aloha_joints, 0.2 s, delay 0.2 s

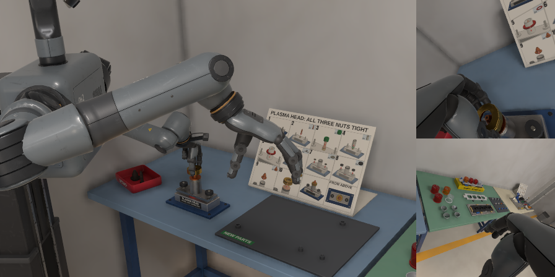R joints 49 92 -32 109 -99 71 -145, 542 -269 440, 0 0 -100, 100 0 0, 96, tips 17 -13 122, 29 106 123, 6 107 125, -18 107 121. L joints -34 51 -13 133 0 -97 115, 303 430 136, 1 0 -100, -9 -100 0, 43, tips 17 -15 124, 26 -75 125, 6 -75 125, -13 -42 57. Torso joints 817. Camera 550 -1168 853, -11 93 -35, 99 10 -7
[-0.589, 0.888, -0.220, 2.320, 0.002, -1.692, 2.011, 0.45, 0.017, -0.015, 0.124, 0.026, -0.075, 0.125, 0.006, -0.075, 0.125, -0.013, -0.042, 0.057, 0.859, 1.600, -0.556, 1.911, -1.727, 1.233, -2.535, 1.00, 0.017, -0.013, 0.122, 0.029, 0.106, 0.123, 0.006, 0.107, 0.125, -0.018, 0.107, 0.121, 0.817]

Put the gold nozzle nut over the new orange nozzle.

[-0.576, 0.870, -0.245, 2.275, -0.012, -1.661, 2.024, 0.30, 0.019, -0.035, 0.120, 0.025, -0.065, 0.123, 0.006, -0.064, 0.121, -0.013, -0.041, 0.057, 0.859, 1.600, -0.556, 1.911, -1.726, 1.232, -2.535, 1.00, 0.017, -0.013, 0.122, 0.029, 0.106, 0.124, 0.006, 0.107, 0.125, -0.018, 0.107, 0.121, 0.817]
